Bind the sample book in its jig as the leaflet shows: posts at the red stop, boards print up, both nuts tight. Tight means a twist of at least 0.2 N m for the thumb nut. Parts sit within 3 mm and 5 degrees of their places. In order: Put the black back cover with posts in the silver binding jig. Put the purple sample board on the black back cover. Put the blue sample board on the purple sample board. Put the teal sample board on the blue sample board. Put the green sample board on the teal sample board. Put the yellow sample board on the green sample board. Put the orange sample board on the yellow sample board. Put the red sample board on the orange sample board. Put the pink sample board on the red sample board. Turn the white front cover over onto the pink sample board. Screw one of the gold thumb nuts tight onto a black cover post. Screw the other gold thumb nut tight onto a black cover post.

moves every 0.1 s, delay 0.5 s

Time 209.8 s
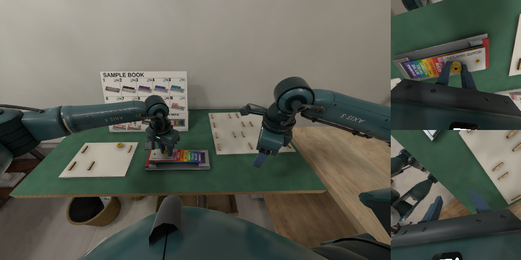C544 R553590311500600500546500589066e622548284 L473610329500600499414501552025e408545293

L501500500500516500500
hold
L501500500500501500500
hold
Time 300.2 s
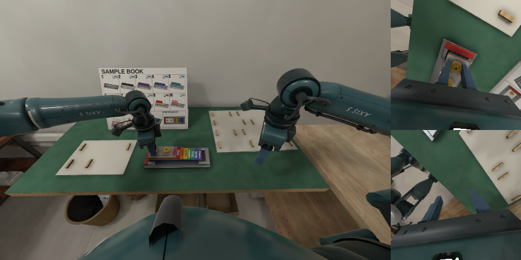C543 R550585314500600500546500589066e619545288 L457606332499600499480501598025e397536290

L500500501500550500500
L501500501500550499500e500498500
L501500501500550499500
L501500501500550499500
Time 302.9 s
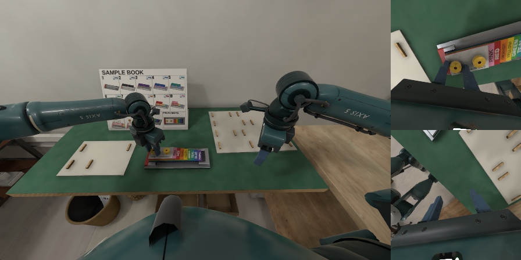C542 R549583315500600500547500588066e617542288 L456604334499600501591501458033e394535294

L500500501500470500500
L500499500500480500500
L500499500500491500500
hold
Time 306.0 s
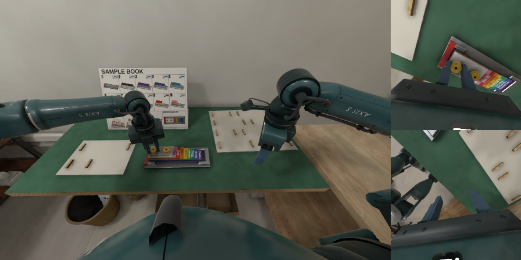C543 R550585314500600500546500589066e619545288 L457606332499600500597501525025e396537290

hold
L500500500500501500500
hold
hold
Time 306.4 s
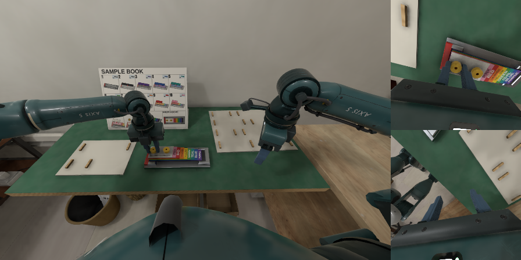C543 R550585314500600500546500589066e619545288 L456606332499600500600501507025e396538290

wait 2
L500500499500503500500
L500500499500507500500
L500499500500510500500
L500499500500512500500
L500499500500513500500
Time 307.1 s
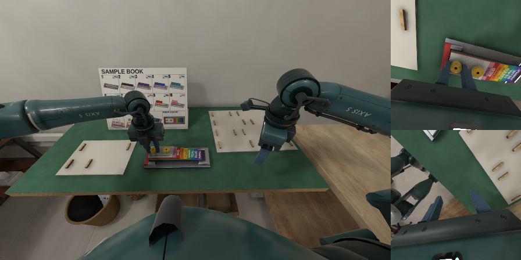C543 R550585314500600500546500589066e619545288 L456606332499600500600501502025e396538290

L500499500500514500500
L500499500500513500500
L500499500500512500500
L500500500500511500500
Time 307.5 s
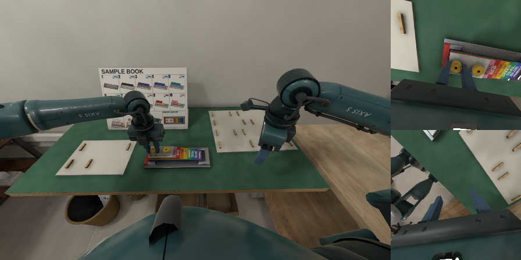C543 R550585314500600500546500589066e619545288 L456606332499600500600501494025e396538290

L500500500500509500500
hold
hold
hold
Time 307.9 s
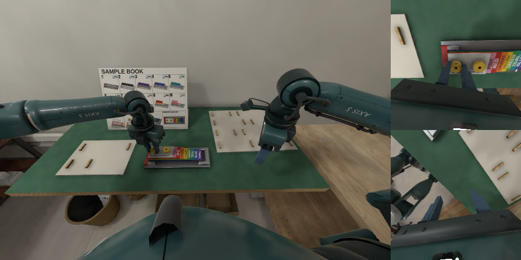C543 R550585314500600500546500589066e619545288 L456606332499600500597501475025e396538290

hold
hold
hold
hold
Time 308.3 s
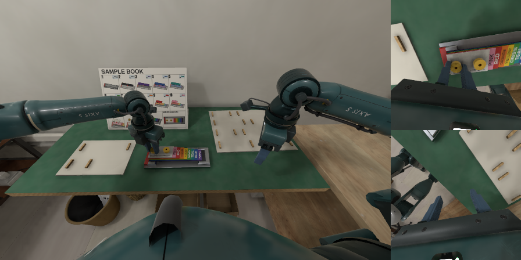C543 R550585314500600500546500589066e619545288 L456606332499600500593501464025e396538290

L500500500500501500514
L500500500500501500511
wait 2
L500498500
L500495500
L500491501500498500500
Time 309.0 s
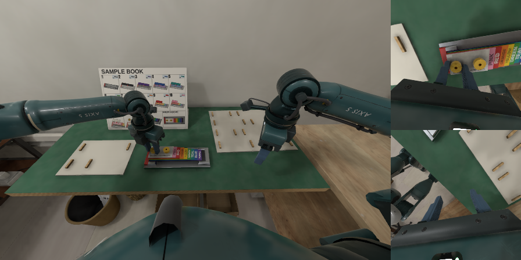C543 R550585314500600500546500589066e619545288 L456606332499600500593501463034e396538290

L501488501500495500500
L504489501500491500500e504491502
L510492501500486500500
L515495501500482500500
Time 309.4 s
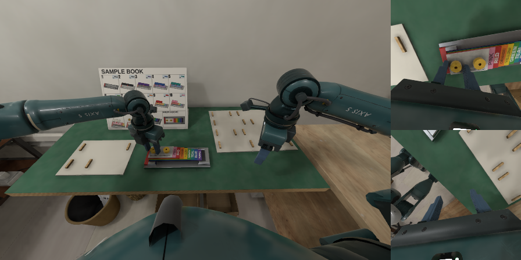C543 R550585314500600500546500589066e619545288 L456605332499600500593501463036e396538290

L518498500500482500500
L520500499500482500500
L520501499500482500500
L516502499500483500500
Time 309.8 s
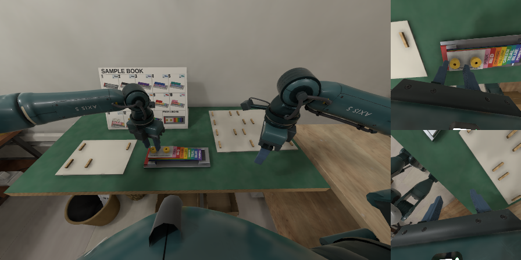C543 R550585314500600500546500589066e619545288 L458600332499600500596501473036e396535290

L510503499500483500500
L505505500500487500500
L501507500
L500509499
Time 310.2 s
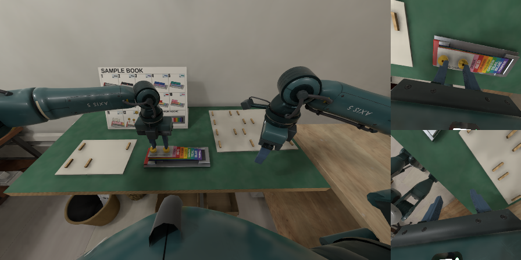C543 R550584314500600500546500589066e619545288 L466599332499600500600501501036e402533293

L500509499
L500507500500500500500
L500505501
L500504500
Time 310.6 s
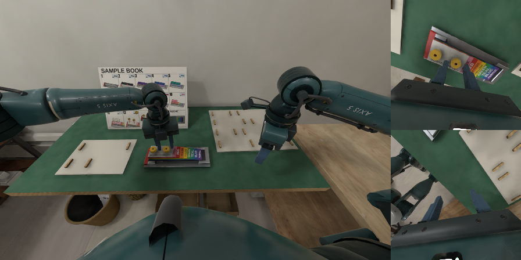C543 R550584314500600500546500589066e618545288 L470601332499600500598501522036e406534295

hold
L500500500
hold
hold
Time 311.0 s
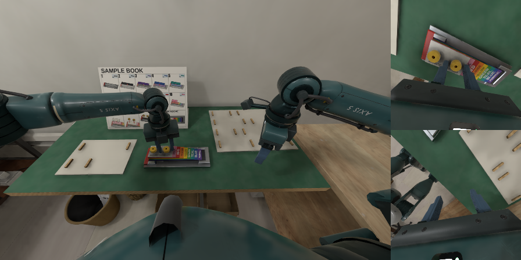C543 R550584314500600500546500589066e619545288 L470604332499600500598501522036e406536296

L500500501
L500500501500500500465
L500500501
hold
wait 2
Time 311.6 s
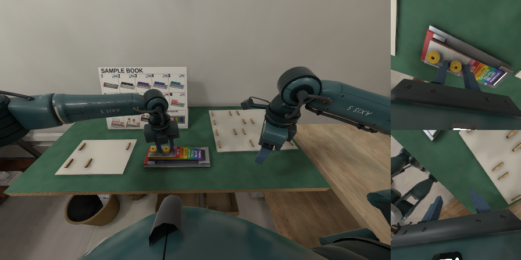C543 R550584314500600500546500589066e619545288 L470605332499600500598501522036e406536296

hold
hold
hold
L500500500500502500500
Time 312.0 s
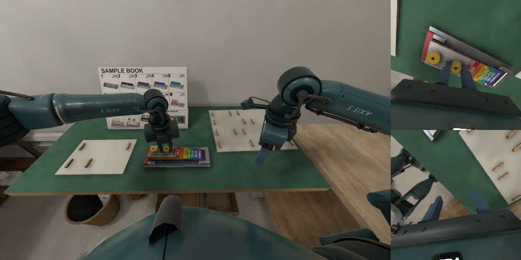C543 R550584314500600500546500589066e619545288 L470605332499600500598501522024e406536296

L500500501500505500500
L500500501500508500500
L500500501501509500500
L501499501501508500500
L501499501500507500500
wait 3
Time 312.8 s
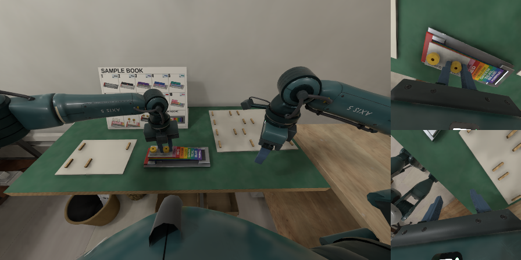C543 R550584314500600500546500589066e619545288 L469605332499600499599501516024e406537296

hold
hold
hold
hold
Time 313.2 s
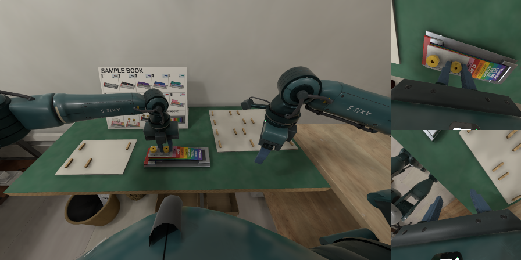C543 R550584314500600500546500589066e619545288 L470605332499600500600501508024e406537296

L501500500500501499516
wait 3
L500498500
L500495500
L500491501
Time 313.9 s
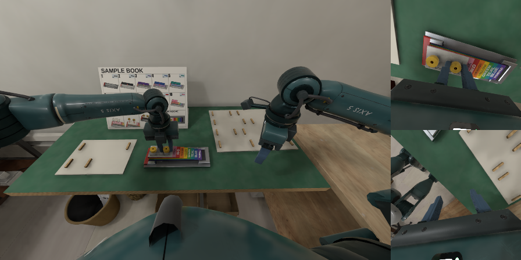C543 R550584314500600500546500589066e619545288 L470604332499600500600501507031e406537296

L499487501
L499481500
L498476498
L492473494
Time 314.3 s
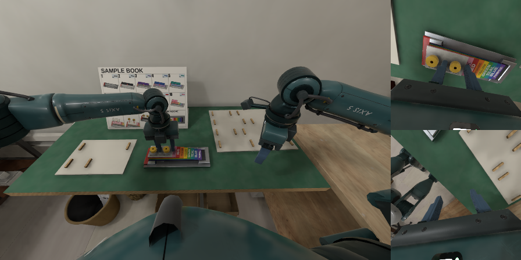C543 R550584314500600500546500589066e619545288 L470604332500600500600500506040e406537296

L482472489
L472477483e474485482
L465487477
L462494475
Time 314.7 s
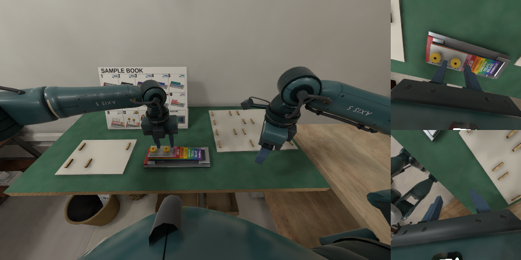C543 R550584314500600500546500589066e619545288 L470597333500600500600500506040e405534295

L460496476
L459494476
L460495475
L461496476
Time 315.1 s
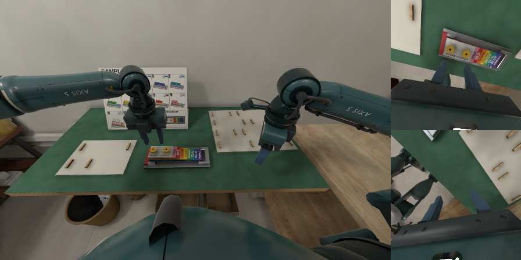C543 R550585314499600500546500589066e619545288 L460587327500600500600500506040e398528290

L464498479
L471498483
L479498488500500501500
L487499493
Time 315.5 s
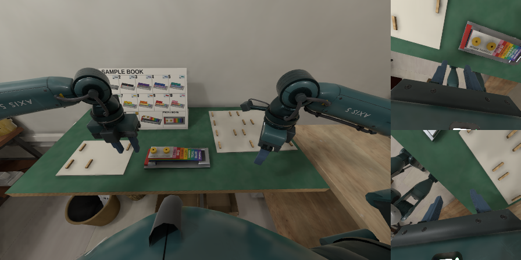C542 R549582315499600500547500588066e617542288 L444582320500600500600500504040e380526280

L492500496
L496500498
hold
hold
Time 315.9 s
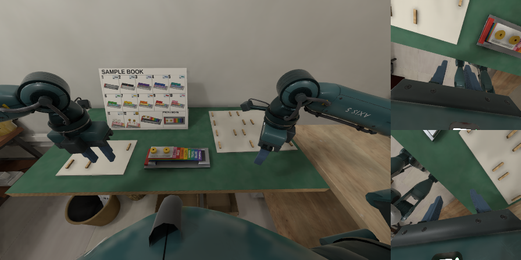C542 R549582315499600500547500588066e617542288 L427581310500600500600500504040e370528264

hold
hold
hold
hold
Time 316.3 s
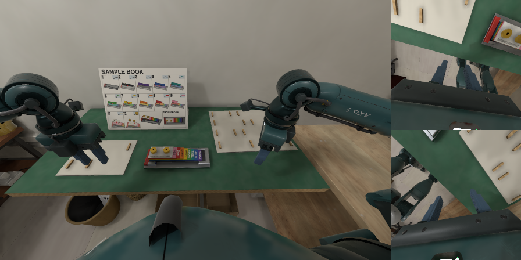C542 R549582315500600500547500588066e617542288 L424581309499600500600501504040e367529260

hold
hold
hold
hold
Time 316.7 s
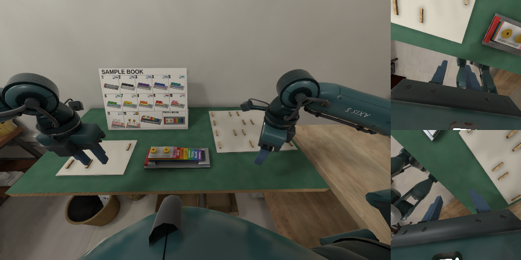C542 R549582315500600500547500588066e617542288 L424581309499600500600501504040e367529260

hold
hold
